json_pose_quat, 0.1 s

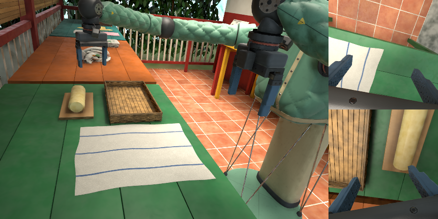R 960 -191 962, 0 0 -100, 94 35 0, 90. L 626 352 1035, 0 0 -100, 0 100 0, 110. Camera 986 750 1226, -32 -84 -44, -95 31 11
{"right": {"position": [0.960, -0.191, 0.962], "rotation": [0.000, 0.570, 0.822, -0.003], "gripper": 0.090}, "left": {"position": [0.626, 0.352, 1.035], "rotation": [0.001, 0.000, -1.000, 0.000], "gripper": 0.110}}

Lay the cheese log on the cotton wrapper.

{"right": {"position": [0.978, -0.170, 0.950], "rotation": [0.002, 0.623, 0.783, 0.000]}}
